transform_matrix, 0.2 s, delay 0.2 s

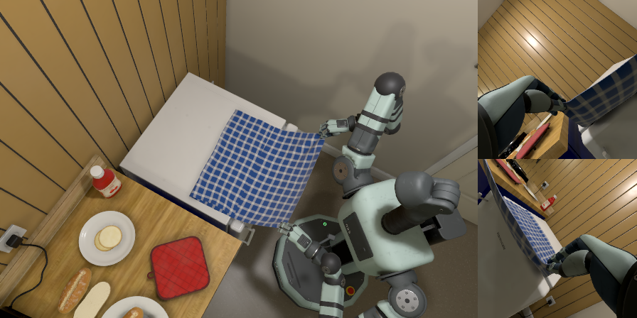R 51 -424 128, 43 -11 -89, 86 -24 45, 0, tips 11 32 105, 17 39 104, 2 38 105, -11 38 102. L 322 -120 146, 39 -65 -66, -42 51 -75, 0, tips 10 -36 105, 15 -44 106, 4 -40 107, -10 -38 102. Camera 609 90 1417, -15 -36 -92, -96 28 5
right matrix: 0.266 0.861 0.433 0.051 0.964 -0.241 -0.113 -0.424 0.007 0.448 -0.894 0.128; gripper: 0.000; thumb: 0.011 0.032 0.105; index: 0.017 0.039 0.104; middle: 0.002 0.038 0.105; ring: -0.011 0.038 0.102
left matrix: -0.818 -0.424 0.389 0.322 -0.570 0.508 -0.646 -0.120 0.077 -0.750 -0.657 0.146; gripper: 0.000; thumb: 0.010 -0.036 0.105; index: 0.015 -0.044 0.106; middle: 0.004 -0.040 0.107; ring: -0.010 -0.038 0.102

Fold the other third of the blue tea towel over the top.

right matrix: 0.262 0.864 0.430 0.050 0.965 -0.239 -0.107 -0.424 0.010 0.443 -0.896 0.129; gripper: 0.001; thumb: 0.015 0.054 0.096; index: 0.016 0.028 0.099; middle: 0.004 0.032 0.102
left matrix: -0.827 -0.424 0.369 0.321 -0.556 0.520 -0.648 -0.120 0.083 -0.741 -0.666 0.149; thumb: 0.015 -0.059 0.096; index: 0.016 -0.030 0.100; middle: 0.004 -0.032 0.102
